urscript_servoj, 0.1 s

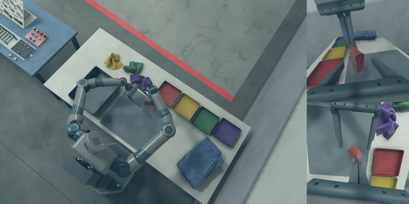R joints 100 18 -94 80 99 -91 -25, 675 -61 1016, 0 0 -100, 100 -7 0, 3. L joints 72 39 -79 90 131 -45 -64, 656 10 973, 1 -91 -42, -100 -1 0, 110. Torso joints 682. Base. Camera 52 -410 2976, 30 16 -94, 59 -81 5
servoj([1.7469, 0.3169, -1.6411, 1.3974, 1.7343, -1.5860, -0.4297]) # right
rq_move(250) # right
servoj([1.2613, 0.6747, -1.3826, 1.5747, 2.2783, -0.7845, -1.1110]) # left
rq_move(37) # left
set_torso([0.682])
set_base([0.000, 0.000, 0.0000])

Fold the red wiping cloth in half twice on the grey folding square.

servoj([1.7473, 0.3170, -1.6409, 1.3982, 1.7345, -1.5860, -0.4294]) # right
rq_move(248) # right
servoj([1.2997, 0.6112, -1.4274, 1.5681, 2.2526, -0.7308, -1.0573]) # left
rq_move(57) # left
